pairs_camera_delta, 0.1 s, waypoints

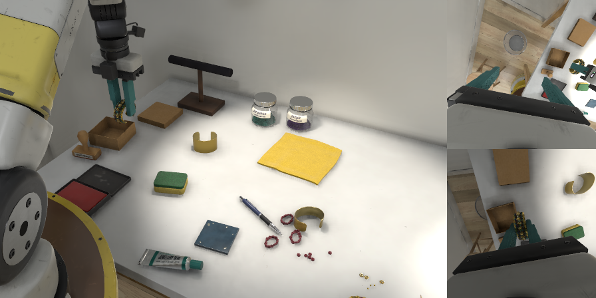R -244 -99 1053, 1 81 58, 93 21 -30, 25. L -487 -247 997, 1 81 58, 95 18 -27, 110. Camera 1402, 0 -81 -58

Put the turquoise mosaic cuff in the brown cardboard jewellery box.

R: position x=-33 y=-4 z=+23 rotation rx=+0.3 ry=+2.3 rz=+1.8 grip=-5 | L: position x=+0 y=+0 z=+0 rotation rx=+0.0 ry=+0.3 rz=+0.4
